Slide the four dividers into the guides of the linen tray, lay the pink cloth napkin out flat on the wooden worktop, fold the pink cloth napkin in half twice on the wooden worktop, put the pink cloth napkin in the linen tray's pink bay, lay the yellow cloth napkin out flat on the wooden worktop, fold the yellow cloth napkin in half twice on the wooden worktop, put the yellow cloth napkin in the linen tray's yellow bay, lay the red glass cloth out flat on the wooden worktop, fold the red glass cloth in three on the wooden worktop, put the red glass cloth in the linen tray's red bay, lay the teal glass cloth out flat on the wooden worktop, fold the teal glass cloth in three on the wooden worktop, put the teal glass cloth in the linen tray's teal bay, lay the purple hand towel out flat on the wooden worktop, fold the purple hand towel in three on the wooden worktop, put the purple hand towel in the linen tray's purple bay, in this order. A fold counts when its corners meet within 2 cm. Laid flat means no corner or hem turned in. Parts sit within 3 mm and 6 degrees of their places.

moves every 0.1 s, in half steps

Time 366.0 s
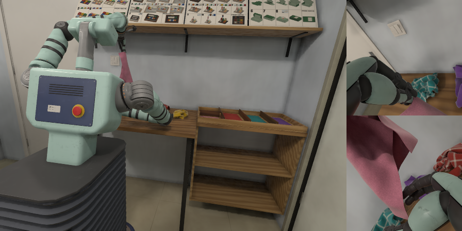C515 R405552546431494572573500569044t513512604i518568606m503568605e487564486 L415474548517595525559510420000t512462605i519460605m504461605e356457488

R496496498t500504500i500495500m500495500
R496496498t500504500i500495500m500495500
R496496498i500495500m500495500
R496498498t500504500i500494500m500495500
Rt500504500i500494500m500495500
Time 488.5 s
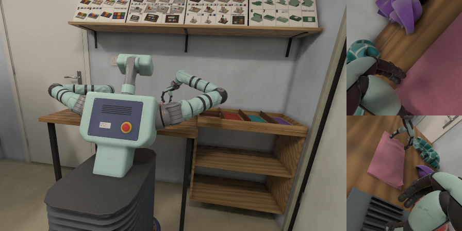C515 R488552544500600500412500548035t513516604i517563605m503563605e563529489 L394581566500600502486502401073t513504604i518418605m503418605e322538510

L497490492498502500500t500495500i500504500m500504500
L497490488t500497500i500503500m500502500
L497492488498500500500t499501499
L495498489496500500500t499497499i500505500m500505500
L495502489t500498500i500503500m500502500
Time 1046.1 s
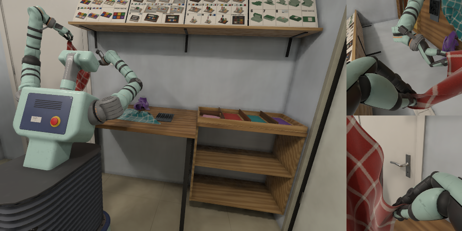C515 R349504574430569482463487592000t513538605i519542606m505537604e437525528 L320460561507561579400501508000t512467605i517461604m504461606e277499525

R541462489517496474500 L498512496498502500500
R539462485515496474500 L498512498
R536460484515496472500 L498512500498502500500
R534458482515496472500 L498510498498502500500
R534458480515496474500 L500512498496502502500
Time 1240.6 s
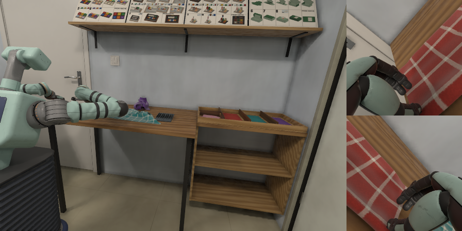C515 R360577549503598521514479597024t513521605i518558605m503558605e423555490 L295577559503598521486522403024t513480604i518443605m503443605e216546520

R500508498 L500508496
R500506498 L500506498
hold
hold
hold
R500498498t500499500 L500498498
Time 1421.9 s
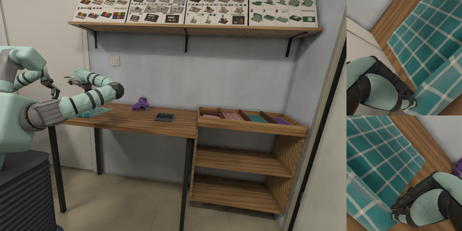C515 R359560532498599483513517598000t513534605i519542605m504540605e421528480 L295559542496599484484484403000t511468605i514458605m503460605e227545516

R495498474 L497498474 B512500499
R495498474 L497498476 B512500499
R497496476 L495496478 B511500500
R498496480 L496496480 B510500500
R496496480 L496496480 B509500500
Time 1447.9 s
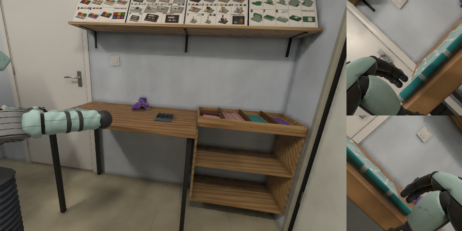C515 R353584507510574566511433574057t513504605i518574605m503574605e418556440 L290583516509575566490567426056t513495605i518426605m504426606e208575466

R498516498512500497500 L500518500514500498500
R498512496510500499500 L502514498510500499500i500499500
L502508496
R500500498
hold
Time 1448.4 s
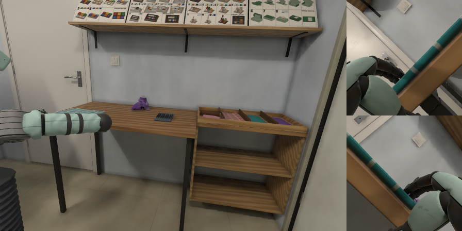C515 R353587507511569571510428569061t513503605i518576605m503576605e417560440 L290587516510569571490572431061t513497605i518424605m504424606e208578464

hold
hold
hold
L498496500
hold
L500496500
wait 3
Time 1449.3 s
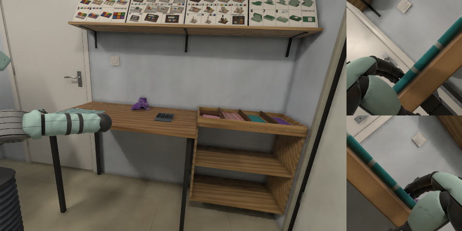C515 R353587507511570571510428569061t513503605i518576605m503576605e417560440 L290587517510569571490572431061t513498605i518424605m504424606e208578464

R500498498
L500498498
R500500498
L500498498
L500500498
R500498498
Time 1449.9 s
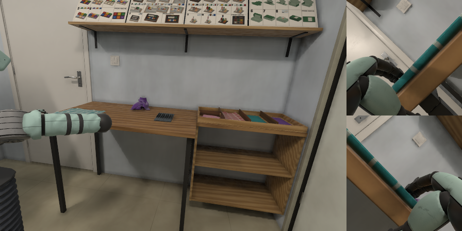C515 R353587507511570571510428569061t513503605i518576605m503576605e417561440 L290587517510569571490572431061t513498605i518424605m504424606e208578464

R500500498 L500500498
hold
R500498498 L500498498
R500498498 L500498498
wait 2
R500498498 L500498496
R497498492 L499498490
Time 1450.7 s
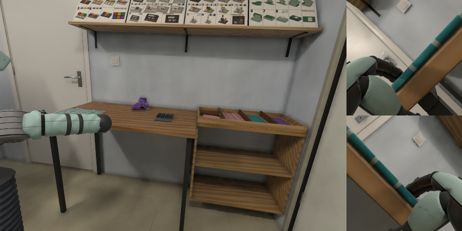C515 R353588507511570571510428569061t513503605i518576605m503576605e417561439 L290588517510569571490572431061t513498605i518424605m504424606e208578464

R496500486 L498498486
R498500484 L498498484
R498500484 L498498482
R498498484 L498500482m499501499
R498498484 L498500484
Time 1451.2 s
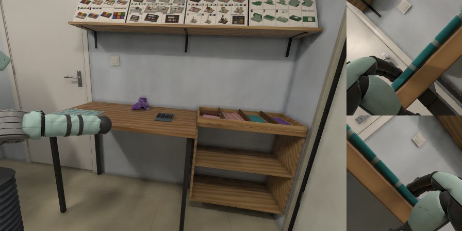C515 R352588503511569571510428569062t513503605i518577605m503578605e417563439 L289588512510569571490572431062t513498605i518423605m504423605e207580463

R498498484 L498498484
R496498484m500498500 L498498484
L499498490
R500498496
Rm500497500 L500498498
Ri500498500 Li500502500
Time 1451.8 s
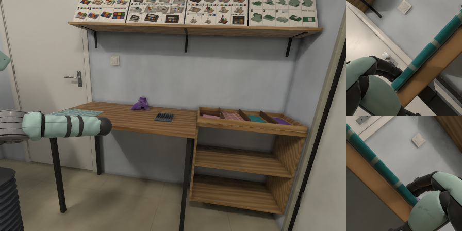C515 R352588501511569571510428569062t513503605i518577605m503578605e417564438 L289588510510569571490572431062t513498605i518423605m503423605e207582462

Lm500502501
hold
Rt500501499i500497500m500496500 Lt500499500i500503500m500504500
R500498500t500501500m500499500 L500496500t500498500m500502500
R500494502t500506500i500494500m500497500 L500496502t500493500i500505500m500503500
R500492504502500500500t500504500m500495500 L500494504502500500500t500497500i500505500m500505500
R501492506t500504500i500494500m500493500 L501492506t500497500i500506500m500508500
R501492506t500504500i500494500 L501492506502500500500t500497500i500506500m500505500
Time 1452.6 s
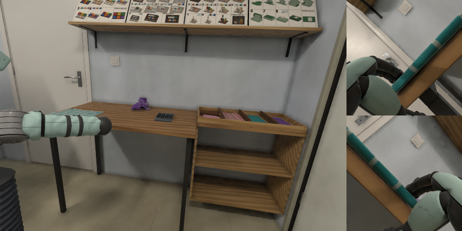C515 R352587502511569572510427568052t513507605i518572605m503573605e417564438 L289587511510569572490573432053t513493605i518428605m503428605e207581462

R502490504502500500500t500507500i500494500m500493500 L498492504t500494500i500508500m500507500
R500490504t500509500i500495500m500495500 L498492504502502500500t500490500i500505500
R500490502502500500500t500506500i500493500m500493500 L500490504t500490500i500507500m500507500
R500490502t500508500i500490500m500490500 L500490502502500500500t500490500i500507500m500511500
R500490502502500500500t500505500i500494500m500493500 L502490502t500495500i500507500m500507500
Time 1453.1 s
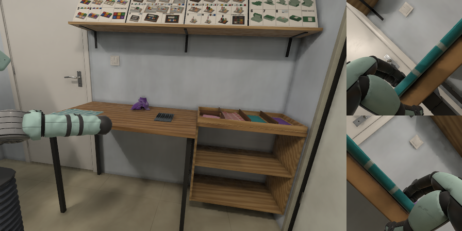C515 R352586503511568573509426567033t513517605i518562605m504563605e417563438 L289586512511567573490574433032t513482605i518437605m503437605e207580463

R500490500i500496500m500495500 L502490500502500498500t500496500m500505500
R500490498t500506500i500495500m500495500 L500492500t500495500i500507500m500506500
R500490498t500504500m500495500 L500490500i500505500m500506500
R500490500t500505500i500495500m500495500 L500490498t500495500i500505500m500506500
R500490498t500505500i500495500m500495500 L500490498t500494499i500505500m500506499
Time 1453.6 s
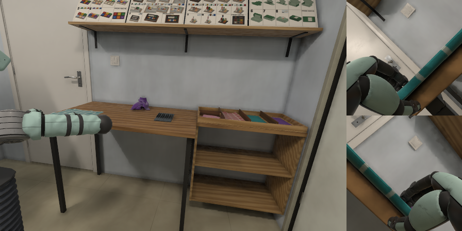C515 R352584504511567573509426567018t513524605i518554605m504555605e418562438 L289584513511567574490574434017t513475605i518446605m503446606e207580463

R500492498t500505500i500495500m500495500 L500490498t499494499i500505500m500506499
R500492498t500505500i500495500m500495500 L500492498t499495500i500505500m500506500
R500492498t500505500i500495500m500494500 L500492498i500505500m500505500
R500492498t500505500i500495500m500494500 Lt500496500i500505500m500505500
Rt500505500i500495500m500494500 L500494498t500494500i500506500m500506500
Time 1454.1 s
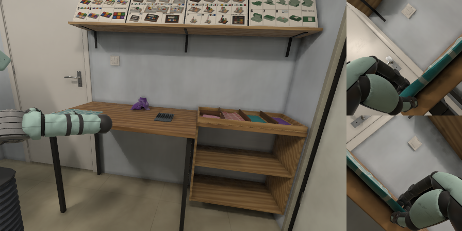C515 R352582504511567573509426567003t513531605i518547606m504547606e418561438 L289582513511567574491575434004t512469605i518453606m503453606e207579463

R498494498t499506500i500494500m500494500 Li500506499m500506499
Rt500507499i500494499m500493499 Lt500492499i500508498m500507499
Rt500508499i500493498m500493498 Lt501493498i500504498m501503498
R500498498t500509498i499496499m500495498 Lt501488496i499508497m501505497
Rt501515496i499493498m501494497 Lt502483494i499510496m501507496
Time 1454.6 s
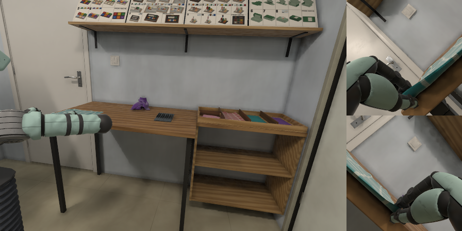C515 R352582504511567573509426567000t513531606i518543606m503543607e418561439 L289582513511567574491575434001t512469606i518455606m503455606e207579463

Rt501520493i498490496m501493496 Lt502481494i499512496m501508497
hold
R500498498i499490496
Rm500492496 Lm500508496
Lt501480493i497511495
hold
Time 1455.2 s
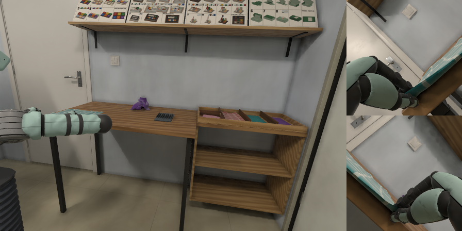C515 R352582503511567573509426567000t513532606i518542606m503543607e418561439 L289582513511566574491575434000t513469606i519457606m504455607e207579463

hold
R500494500 L500498498
R500490502e500488502 L500494498498500502500
R500488502e500486502 L500490500
R500486502 L500486500498500502500
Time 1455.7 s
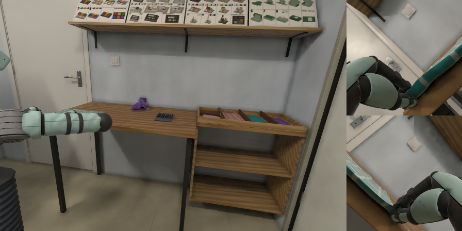C515 R352581504511567573509426567000t513533606i518542606m503542606e418559439 L289581513511567573490574434000t512468606i518456606m504455607e207578464

R500482502498500502500 L500482500
R500480502496500502500 L500480502496498500500e505486509
R500476504492500501500 L500476504490498501500e508482513
R501474506488500501500 L501472506486500502500e508480513
R501472506484500502500 L503472508486500502500e508480513
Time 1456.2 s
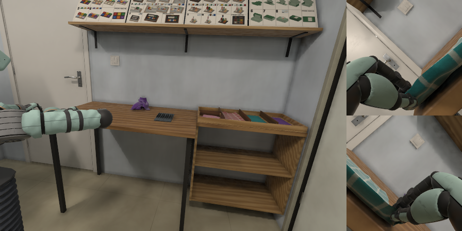C515 R353576506510572569510430571000t513533606i519542606m503542606e418555439 L289576514509572569489569429000t512468606i518456606m504455607e209574466

R501472506484500502500 L501474506486500502500
R501476506488500501500 L500476504486500502500
R498480504492500501500 L500478504490500501500
R498486500 L500486502
hold
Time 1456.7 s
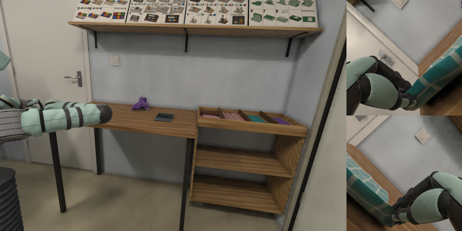C515 R353571507509579561511438578000t513533606i519543606m503542606e418549440 L290571516508579561489562422000t512468606i518456606m504455607e211570469

hold
hold
R500490504494500501500 L502488502494500501500
R503482510486500502500 L503480508488502503500
R504476514480500504500 L502476514482502504500
R504472516476498505500 L502472516478502503500
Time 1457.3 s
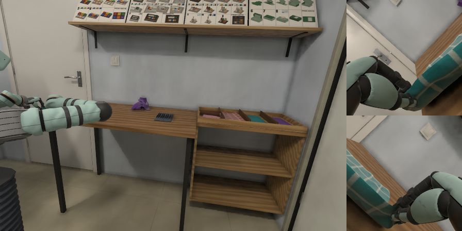C515 R353569509508584554512446583000t513533606i519543606m503542606e417546440 L290569518507584554487555417000t512468606i518456606m504455607e212567470

R502470518474498503500 L502468518474502503500
R502468520474498503500 L502468520474502503500
R503468524474498503500 L503468524474500503500
R503470526474500503500 L505470526474500503500
R503472528474500503500 L507472527474502503500
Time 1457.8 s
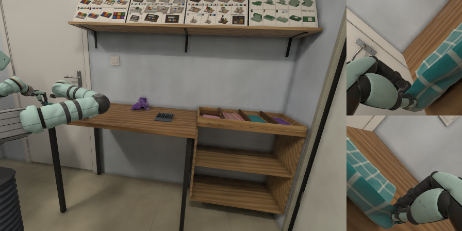C515 R354562515504595531512469594000t513533606i519543606m503542606e414538442 L291562524505595532485532407000t512468606i518456606m504455607e218557475

R504472530474500505500 L506472530474500503500
R504474532474500505500 L506474530474500505500
R508476531474500503500 L506476530474500505500
R508478529474500503500 L506478530476500503500
R508480531474500503500 L506480532476500503500
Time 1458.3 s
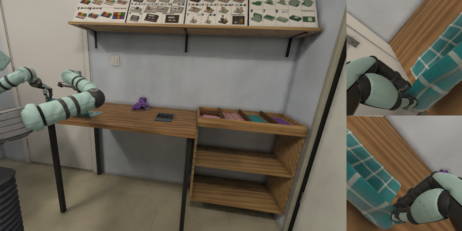C515 R356556524501600505513495599000t513533606i519543606m503541606e406533448 L293556532501600506483507402000t512468606i518456606m504455607e228548479

R506484532474500503500 L506482534474500505500
R506486530476500503500 L506484532476500505500
R505486526482500502500 L505486526482500502500
R502486520488500501500 L502490518488500501500
R501490508494500501500 L501494508494500503500
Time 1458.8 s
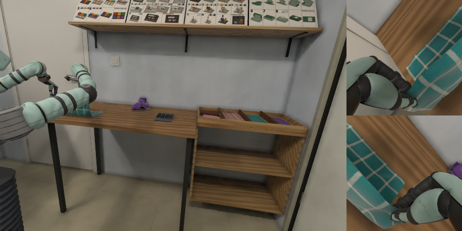C515 R357553531498599484512516598000t513533606i519543606m503541606e393530455 L294553540498599485483485403000t512468606i518457606m504455606e241540480

hold
hold
hold
hold
hold
hold
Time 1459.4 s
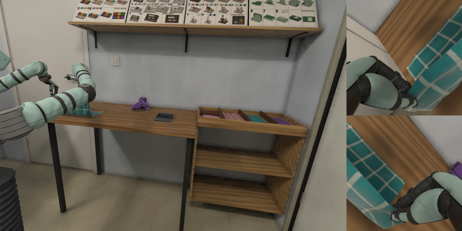C515 R357553532498599484512516598000t513533606i519543606m503541606e393529455 L294553541497599485483485403000t512468606i518457606m504455606e242540480

L499496494
hold
hold
L498498496
hold
hold
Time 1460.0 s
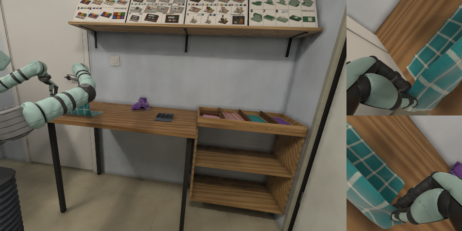C515 R357553532498599484512516598000t513533606i519543606m503541606e393529455 L294553540497599485483485403000t512468606i518457606m504455606e241540480

R499496494 L499496494 B501500500
R499496492 L499496490 B502500500
R499498490 L499498490 B504500500
R499498488 L499498488 B505500500
R498498486 L498496486 B506500500
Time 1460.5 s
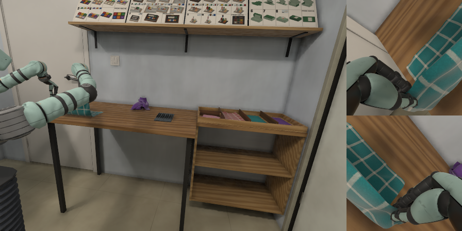C515 R357553531498599484512516598000t513533606i519543606m503541606e394529456 L294553540497599485483485403000t512468606i518457606m504455606e240541482

R498496482 L496496482 B507500500
R498496480 L497496478 B509500500
R497496478 L497496478 B510500500
R497496478 L497496478 B510500500
R495496474 L495496474 B511500500
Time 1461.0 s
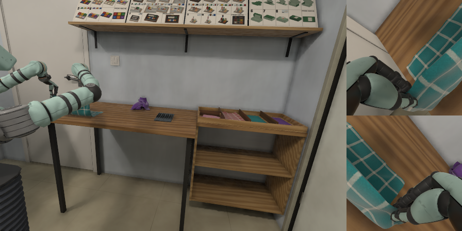C515 R357553531498599484512516598000t513533606i519543606m503541606e399529459 L294553540497599486484485402000t512468606i518457606m504455606e237541486

R496496470 L494496470 B513500500
R496496470 L497496472 B513500500
R497498472 L497498472 B514500500
R496496470 L494496468 B515500500
R496496468 L494496468 B515500500
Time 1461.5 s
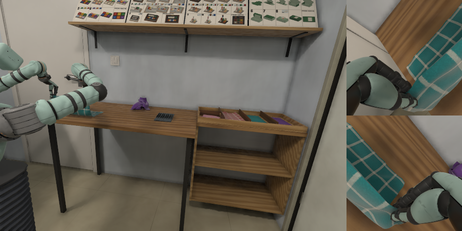C515 R357553531498599484512516598000t513533606i519543606m503541606e404528463 L294553540497599486483485402000t512468606i518457606m504455606e233540492

R496498466 L496496466 B515500500
R494496464 L496496464 B516500501
R494496464 L496496466 B517500501
R496496466 L496498466 B517500500
R496496466 L496496466 B516500500
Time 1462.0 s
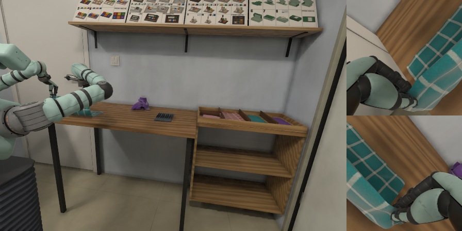C515 R357553531498599484512516598000t513533606i519543606m503541606e410526468 L294553540497599486484485402000t512468606i518457606m504455606e228538500

R496496464 L494496464 B516500500
R496494464 L493494463 B517500500
R496496466 L496496464e490502497 B517500500
R494498468 L496498468 B516500500
R496498468 L496496468 B516500500
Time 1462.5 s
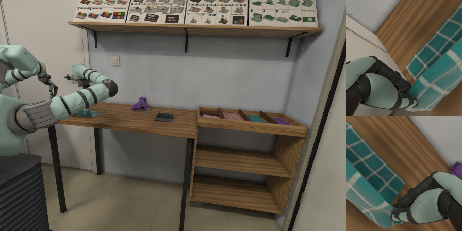C515 R357553531498599484512516598000t513533606i519543606m503541606e415524473 L294553540497599486484485402000t512468606i518457606m504455606e225536507

R496494466 L496494466 B515500500
R494496466 L496496468 B515500500
R496496468 L494496470 B514500500
R497498472 L497498472 B513500500
R495498474 L497496472 B513500500
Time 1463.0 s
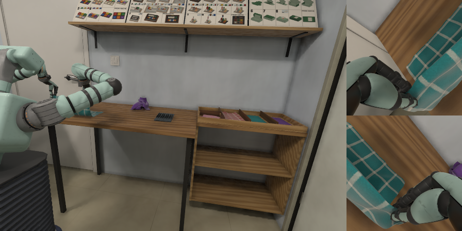C515 R357553531498599484512516598000t513533606i519543606m503541606e419522478 L294553540497599486484485402000t512468606i518457606m504455606e222533512

R497496476 L497494474 B512500500
R497496476 L497498478 B511500500
R495496476 L497496478 B510500500
R498496480 L498496480 B509500500
R498496484 L496496482 B507500500
